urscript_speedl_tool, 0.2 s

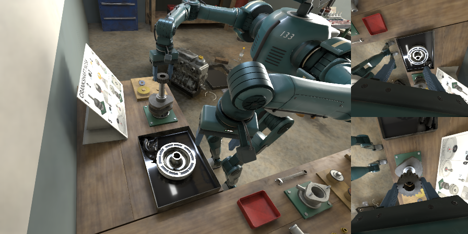R -9 463 716, 0 100 -1, -91 -1 -41, 57. L 139 366 289, 2 98 21, -100 0 10, 76. Base. Camera 699, 7 70 71, 99 -11 0

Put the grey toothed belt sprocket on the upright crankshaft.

speedl(in_tool([0.000, 0.000, 0.029, 0.00, 0.00, 0.00]), a=5) # right
rq_move(145) # right
speedl(in_tool([0.000, 0.000, 0.000, 0.00, 0.00, 0.00]), a=5) # left
rq_move(80) # left
set_base([0.000, 0.000, 0.00])
